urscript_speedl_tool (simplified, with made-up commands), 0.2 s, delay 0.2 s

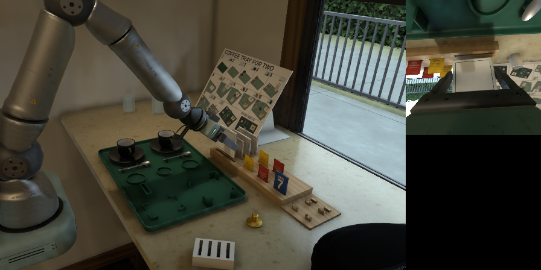R 82 481 976, 63 66 40, -54 1 84, 99. Base. Camera 566, 1 43 90, 100 -3 0

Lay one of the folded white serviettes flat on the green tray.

speedl(in_tool([0.076, -0.102, -0.053, 0.37, 1.07, -0.18]), a=5)
rq_move(39)
set_base([0.000, 0.000, 0.00])
